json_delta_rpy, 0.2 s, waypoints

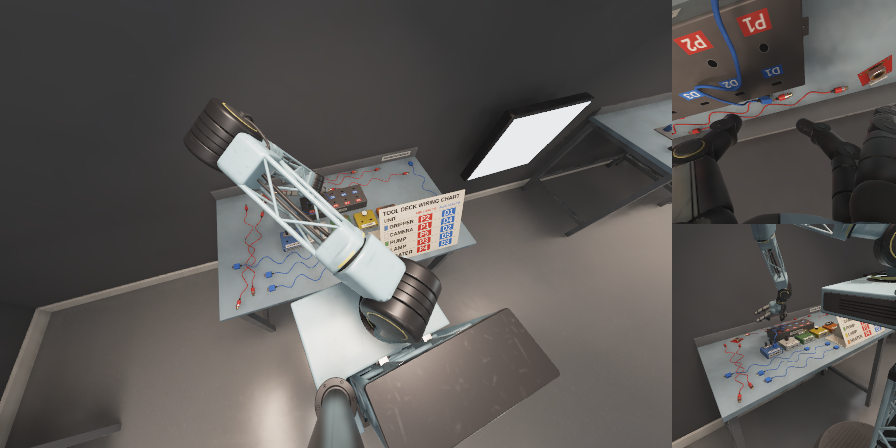R 778 7 991, 61 -4 -79, 33 92 21, 74, tips 0 -70 176, 30 119 162, 0 27 178, -30 124 157. Camera 4 176 1895, 49 -21 -85, -40 -92 0

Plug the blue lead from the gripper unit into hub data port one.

{"arm": {"position": {"x": 5.5, "y": -0.7, "z": 2.0}, "rotation": {"roll": 2.9, "pitch": 4.9, "yaw": -5.9}, "grip": 0.42, "thumb": {"thumb_x": 0.0, "thumb_y": 12.0, "thumb_z": -0.5}, "index": {"index_x": 0.0, "index_y": 4.6, "index_z": -4.9}, "middle": {"middle_x": 0.0, "middle_y": 0.4, "middle_z": 0.1}, "ring": {"ring_x": 0.0, "ring_y": 0.7, "ring_z": -0.8}}}
